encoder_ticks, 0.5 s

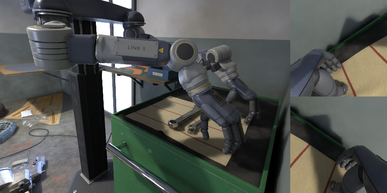R joints 19 82 -89 60 58 -57 50, 687 -81 989, 0 8 -100, 100 0 0, 42, tips 15 18 124, 21 76 125, 4 75 125, -12 75 122, -28 78 110. L joints 23 67 -64 61 41 -65 34, 689 134 977, 1 -9 -100, -100 0 -1, 41, tips 15 -19 124, 21 -75 125, 4 -75 125, -12 -76 122, -27 -78 109. Torso joints 630. Base. Camera 771 -475 1233, -61 71 -34, 75 66 3
2263,2983,1037,2728,2708,1397,2621,42,15,18,124,21,76,125,4,75,125,-12,75,122,-28,78,110,2304,2805,1324,2745,2511,1312,2436,41,15,-19,124,21,-75,125,4,-75,125,-12,-76,122,-27,-78,109,630,0,0,2048

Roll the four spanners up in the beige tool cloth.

2263,2960,1029,2724,2685,1416,2630,33,16,27,123,21,72,124,4,73,125,-13,69,122,-28,72,110,2305,2798,1322,2746,2506,1317,2437,31,16,-29,123,21,-70,124,4,-73,125,-12,-70,122,-27,-72,109,630,0,0,2048
